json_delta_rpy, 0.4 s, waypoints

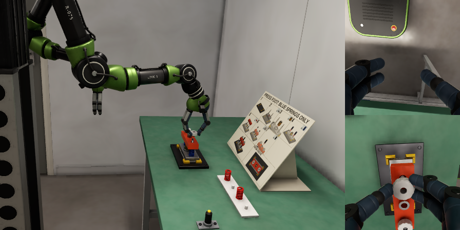R 576 -71 935, -5 -2 -100, -100 -7 5, 20, tips 0 -19 145, 12 17 146, -12 17 146. L 183 241 922, 0 -5 -100, 1 100 -5, 50, tips 0 34 145, 12 -33 147, -12 -33 147. Base. Camera 295 -1201 1366, 16 94 -30, 99 -14 7

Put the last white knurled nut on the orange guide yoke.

{"right": {"position": {"x": -0.3, "y": 0.3, "z": -20.8}, "rotation": {"roll": -0.7, "pitch": 0.0, "yaw": 0.0}, "grip": 0.04, "thumb": {"thumb_x": 0.0, "thumb_y": 14.1, "thumb_z": -5.2}, "index": {"index_x": 0.0, "index_y": -12.2, "index_z": -4.1}, "middle": {"middle_x": 0.0, "middle_y": -11.3, "middle_z": -3.9}}, "left": {"position": {"x": 0.0, "y": 0.0, "z": 0.1}, "rotation": {"roll": 0.1, "pitch": 0.0, "yaw": 0.0}, "thumb": {"thumb_x": 0.0, "thumb_y": 0.2, "thumb_z": 0.0}, "index": {"index_x": 0.0, "index_y": -0.3, "index_z": 0.0}, "middle": {"middle_x": 0.0, "middle_y": 0.4, "middle_z": 0.0}}, "base": {"forward": -0.1, "left": 0.1, "turn_left": 0.0}}
